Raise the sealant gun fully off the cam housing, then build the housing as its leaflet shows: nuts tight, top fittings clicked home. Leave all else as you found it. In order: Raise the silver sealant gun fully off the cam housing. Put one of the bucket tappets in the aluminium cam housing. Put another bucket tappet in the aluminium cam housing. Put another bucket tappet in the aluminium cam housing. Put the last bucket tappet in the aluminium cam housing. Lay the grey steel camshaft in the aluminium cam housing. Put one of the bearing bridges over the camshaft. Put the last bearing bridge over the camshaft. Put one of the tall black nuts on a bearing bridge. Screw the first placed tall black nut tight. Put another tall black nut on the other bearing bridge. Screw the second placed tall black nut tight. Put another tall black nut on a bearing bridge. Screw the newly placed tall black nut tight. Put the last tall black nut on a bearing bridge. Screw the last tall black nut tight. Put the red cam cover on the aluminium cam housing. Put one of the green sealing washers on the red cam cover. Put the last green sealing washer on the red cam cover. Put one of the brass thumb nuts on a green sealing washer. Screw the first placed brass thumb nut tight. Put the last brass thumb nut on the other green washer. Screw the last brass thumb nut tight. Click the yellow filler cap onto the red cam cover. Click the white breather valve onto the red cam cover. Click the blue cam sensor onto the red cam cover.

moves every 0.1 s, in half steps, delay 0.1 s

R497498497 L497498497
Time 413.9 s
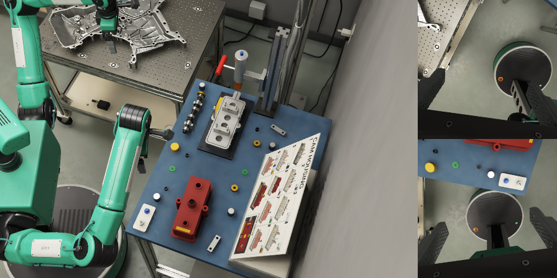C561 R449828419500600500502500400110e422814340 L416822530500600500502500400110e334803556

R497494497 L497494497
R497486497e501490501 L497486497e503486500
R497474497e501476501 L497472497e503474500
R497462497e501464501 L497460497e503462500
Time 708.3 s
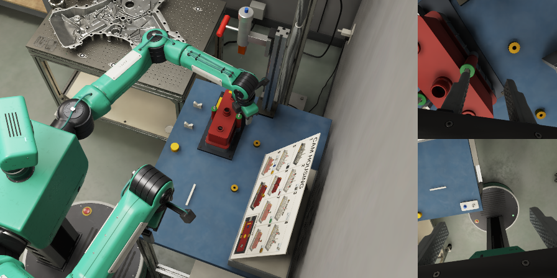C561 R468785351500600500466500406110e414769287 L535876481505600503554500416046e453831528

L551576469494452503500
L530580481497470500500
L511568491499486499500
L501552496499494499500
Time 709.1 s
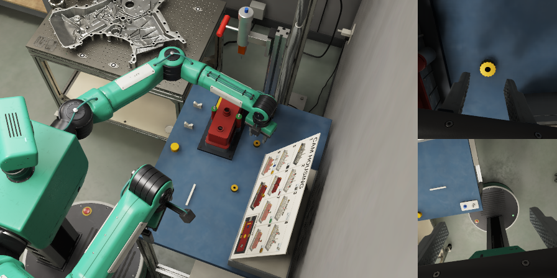C561 R468785351500600500466500406110e413769287 L547899474500600500582500443046e464839517

hold
hold
hold
L496518499
L496538499e503508494
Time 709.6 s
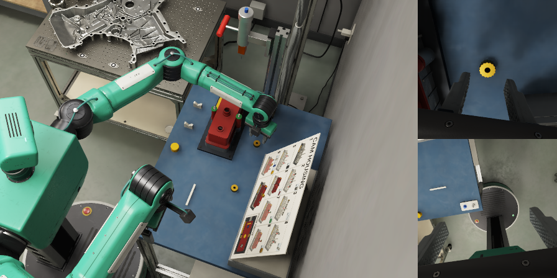C561 R468785351500600500466500406110e413770287 L547899474500600500582500443046e464839517

L497548500
L499544499
L497534497
L497520497
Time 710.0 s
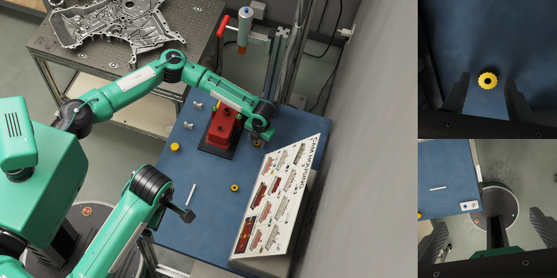C561 R468785351500600500466500406110e414769287 L547909474500600500582500443046e465841516

L496508499
hold
hold
L499496499500500500460
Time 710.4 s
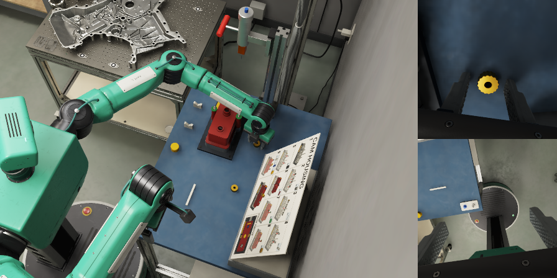C561 R468785351500600500466500406110e414769287 L547912473500600500582500443046e465842516

L499496499500500500460
L499496499500500500462
hold
hold
hold
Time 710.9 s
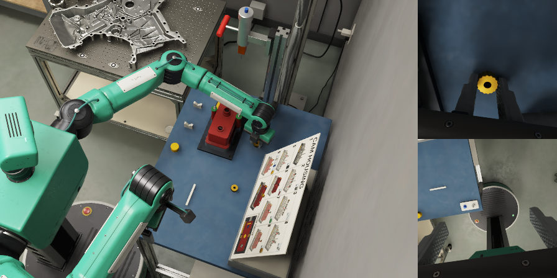C561 R468785351500600500466500406110e414769287 L547912473500600500582500443025e465842515

L496472499
L494446500500496500500
L490418507500486500500
L483406511500472500500
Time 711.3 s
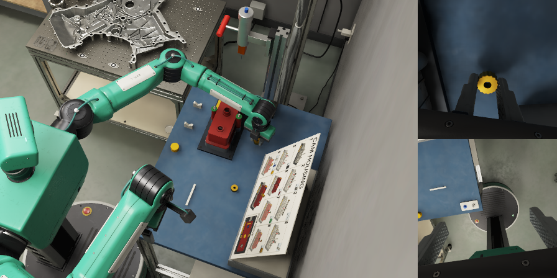C561 R468785351500600500466500406110e414769287 L547905474500600500583500445025e464841516

L476402519500454500500e486470520
L470412521500438500500e479472524
L466430526500430500500e479476524
L463448526500428500500
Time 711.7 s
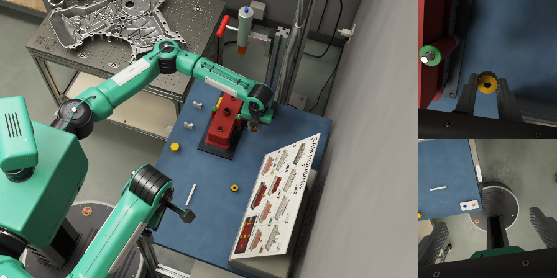C561 R468785351500600500466500406110e414769287 L542886478500600500598500478025e460835522

L463460526500428500500
L466466523500432500500
L468472521500438500500
L472476520500444500500
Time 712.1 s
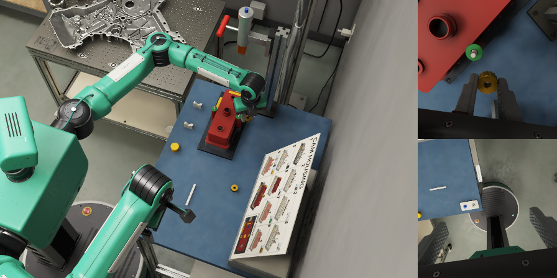C561 R468785351500600500466500406110e414769287 L535878483500600500596500528025e454832527

L475480517500450500500
L477484514501456501500
L480490514501462501500
L484496510500470500500
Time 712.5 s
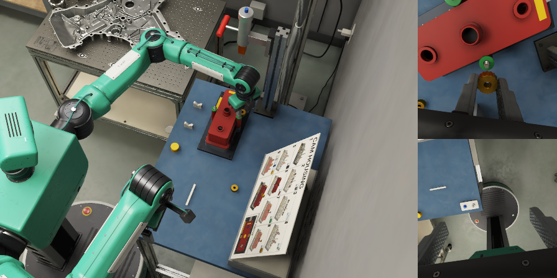C561 R468785351500600500466500406110e414770287 L531875487500600501580500560025e449831531

L487504507500480500500
L490512504500488500500
L494512500500494500500
L497506500
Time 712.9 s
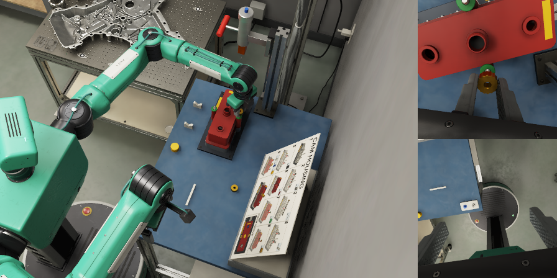C561 R468785351500600500466500406110e414770287 L529877489500600500571500570025e447831533

L499500499
hold
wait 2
L496498499
L496500499
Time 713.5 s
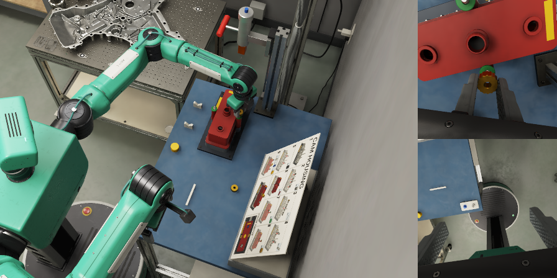C561 R468785351500600500466500406110e414770287 L529878489500600500571500570025e447831533

L496504499501498499500
L497506500
L497506500
L497506500
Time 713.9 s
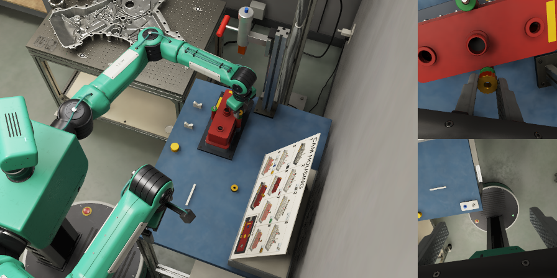C561 R468785351500600500466500406110e414770287 L529879489500600501570499571025e447832533

L497506500
L499506499
L499508499
L496508499
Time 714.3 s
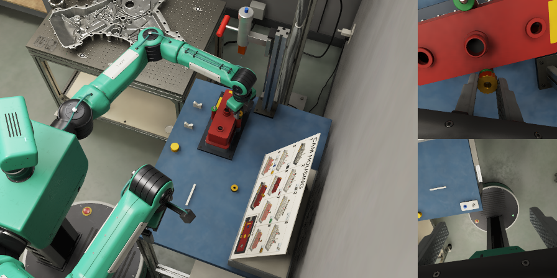C561 R468785351500600500466500406110e414770287 L529881489500600501570499571025e447832533

L496506499
L497510500
L497512500
L497498500
hold
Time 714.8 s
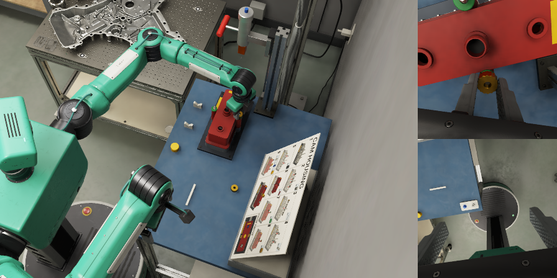C561 R468785351500600500466500406110e414769287 L529882489501600501570499571025e447832533

hold
hold
hold
hold
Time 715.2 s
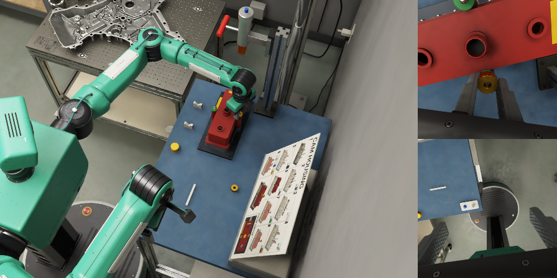C561 R468785351500600500466500406110e414770287 L529882489500600501570499571025e446832533

L497498500500546500500
L497498500500590500500
L497498500500612500500
L497498500500614500500
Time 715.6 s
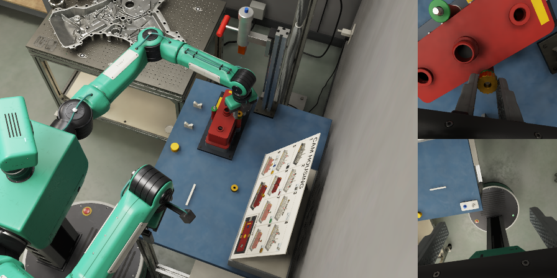C561 R468785351500600500466500406110e414770287 L528882489501600501593499537025e446832533

L497498500500614500500
L499498499500612500500
L499498499500612500500e506496497
L499498499500612500500
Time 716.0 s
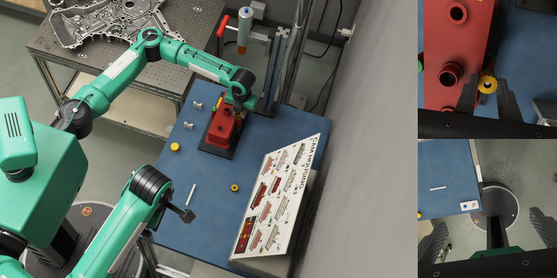C561 R468785351500600500466500406110e414770287 L528882489501600500591499458025e446833533

L499498499500612500500
L499498499500612500500
L499498499500612500500
L500498497500612500500
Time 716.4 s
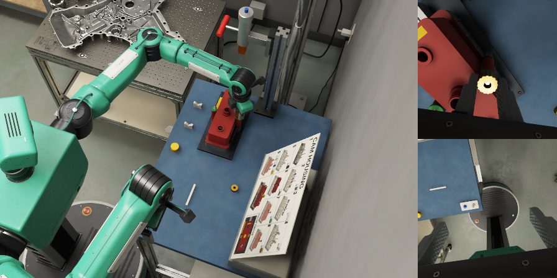C561 R468785351500600500466500406110e414770287 L528882489500600499532499405025e446832533

L500498497500612500500e507498496
L500498497500612500500
L500498497500612500500
L500498497500614500500
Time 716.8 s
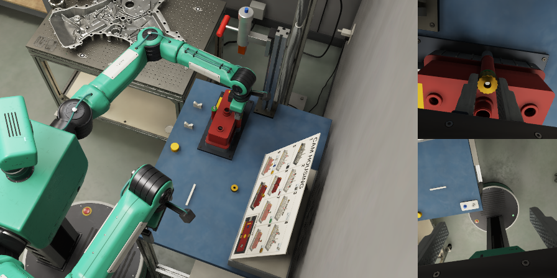C561 R468785351500600500466500406110e414769287 L528882489499600499453499411025e446832533

L499498496500612500500
L499498496500612500500
L499498496500612500500e506496497
L499498496500614500500
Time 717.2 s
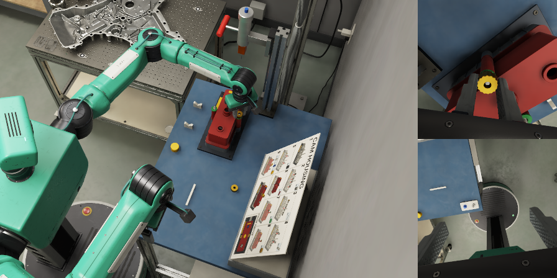C561 R468785351500600500466500406110e414770287 L528882489499600500404499473025e446833533

L497498494500612500500
L497498494500612500500
L497498494500614500500
L497498494500612500500
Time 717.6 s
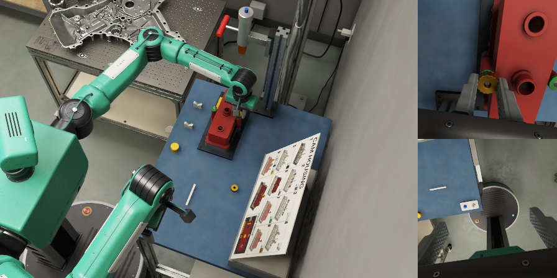C561 R468785351500600500466500406110e414770287 L529882489499600501414499551025e447832533

L497498494500612500500
L496498496500612500500e506496497
L496498496500612500500
L496498496500606500500
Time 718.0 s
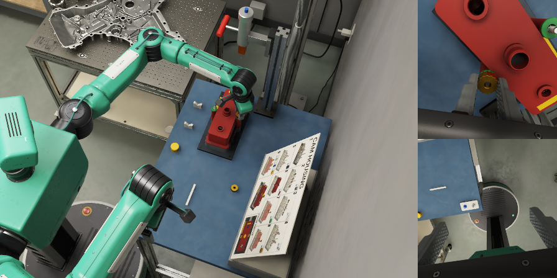C561 R468785351500600500466500406110e414769287 L529882489500600501477499597025e447832533

L496498496500570500500
L496498496500520500514
L494498497500460500511
L496498499500416500500
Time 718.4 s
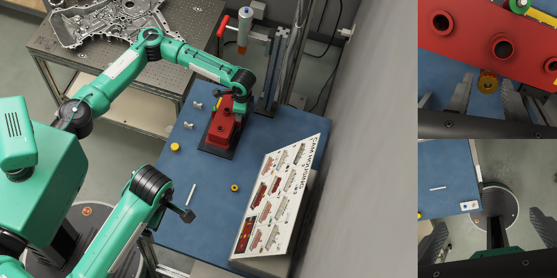C561 R468785351500600500466500406110e414769287 L528882489500600501513499599039e446832533

L499498499500396500500
L499498499500392500500
L497498497500392500500e506496497
L496496499500392500500
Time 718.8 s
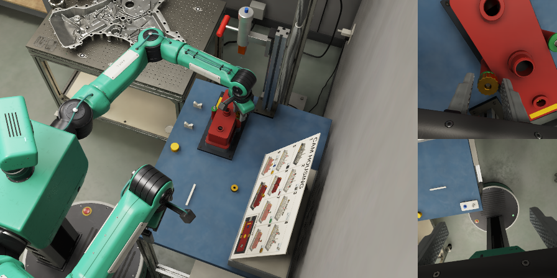C561 R468785351500600500466500406110e414769287 L528882489500600501443499582036e447833533

L497496500500390500500
L497498500500392500500
L499498499500392500500
L499498499500392500500
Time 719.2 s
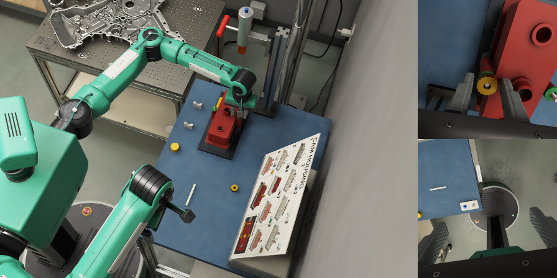C561 R468785351500600500466500406110e414769287 L528882489499600500401499517036e446832533

L496498499500392500500
L496498499500390500500e504496499
L499498499500392500500
L499496499500394500500
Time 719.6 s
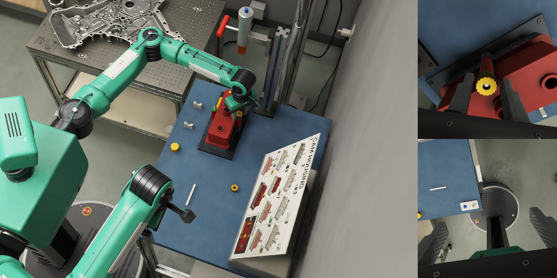C561 R468785351500600500466500406110e414770287 L528882489500600499418499442036e446832533

L496496499500392500500
L497496500500392500500
L499496499500390500500
L499498499500392500500
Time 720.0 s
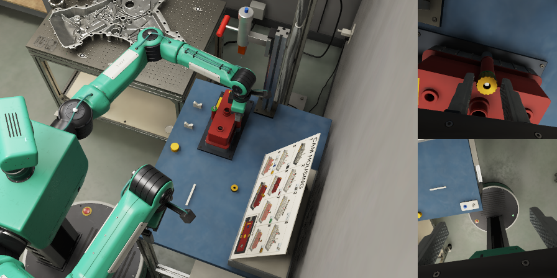C561 R468785351500600500466500406110e414770287 L529882489500600499482499402036e446833533

L497498497500390500500e506496497
L497496497500392500500
L497496500500392500500
L497498500500390500500
